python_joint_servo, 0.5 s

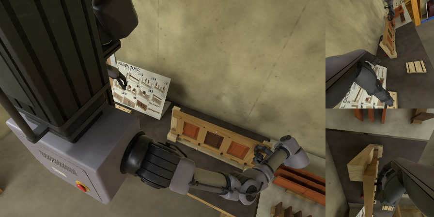R joints 29 46 56 75 -94 102, 515 -523 222, 46 83 -30, -26 -19 -95, 2, tips 15 33 108, 21 54 110, 5 45 64, -12 43 57, -28 40 52. L joints 22 41 107 -107 96 143, 440 260 373, 0 1 -100, -50 87 1, 96, tips 15 12 123, 26 -105 124, 5 -106 125, -16 -106 122, -40 -102 103. Torso joints 730. Base. Camera -195 -339 1141, 60 29 -74, 45 -89 2
right.servo_j([0.500, 0.795, 0.976, 1.311, -1.639, 1.787])
right.gripper.move(0.002)
right.move_thumb(0.015, 0.033, 0.108)
right.move_index(0.021, 0.054, 0.110)
right.move_middle(0.005, 0.045, 0.064)
right.move_ring(-0.012, 0.043, 0.057)
right.move_little(-0.028, 0.040, 0.052)
left.servo_j([0.375, 0.715, 1.870, -1.867, 1.678, 2.490])
left.gripper.move(0.096)
left.move_thumb(0.015, 0.012, 0.123)
left.move_index(0.026, -0.105, 0.124)
left.move_middle(0.005, -0.106, 0.125)
left.move_ring(-0.016, -0.106, 0.122)
left.move_little(-0.040, -0.102, 0.103)
torso.move(0.730)
base.move(0.000, 0.000, 0.000)

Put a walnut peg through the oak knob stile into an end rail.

right.servo_j([0.500, 0.795, 0.980, 1.311, -1.640, 1.790])
right.gripper.move(0.005)
right.move_thumb(0.015, 0.029, 0.109)
right.move_index(0.022, 0.057, 0.110)
right.move_middle(0.005, 0.044, 0.064)
right.move_ring(-0.012, 0.043, 0.056)
right.move_little(-0.028, 0.041, 0.051)
